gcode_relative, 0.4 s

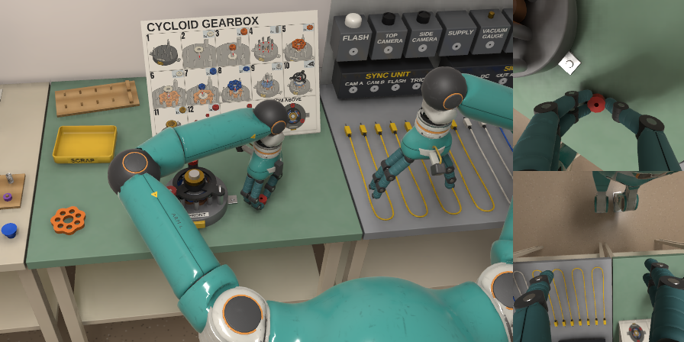R 346 -136 206, 0 0 -100, 0 100 0, 126, tips 0 -75 146, 12 74 147, -12 74 147. L 509 125 17, -1 3 -100, 66 -75 -3, 16, tips 0 17 145, 12 -17 146, -12 -17 146. Base. Camera -418 302 1081, 68 -12 -72, -13 -99 4

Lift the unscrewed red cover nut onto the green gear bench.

T2 G91 G1 X-0.2 Y0.0 Z3.3 A0.0 B0.0 C0.0 S25.7
T2 M100 (thumb) 0.0 10.1 1.5
T2 M100 (index) 0.0 -8.8 1.2
T2 M100 (middle) 0.0 -8.7 1.3
